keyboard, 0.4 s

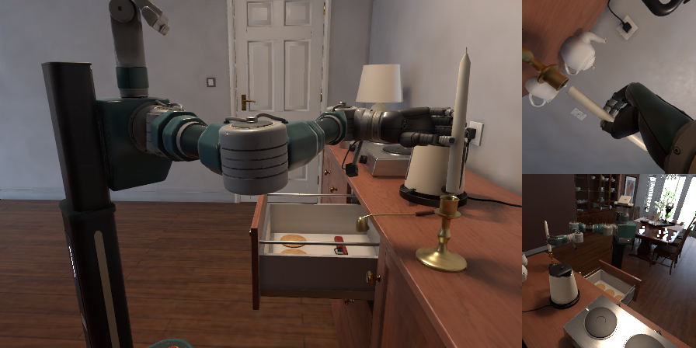R 346 109 585, 38 -3 -92, 92 7 38, 14, tips 14 31 124, 21 60 126, 4 60 125, -13 56 121, -28 57 109. Camera 590, 0 27 96, 100 1 0

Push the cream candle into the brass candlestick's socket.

> f14 s1 i1 j2 x14
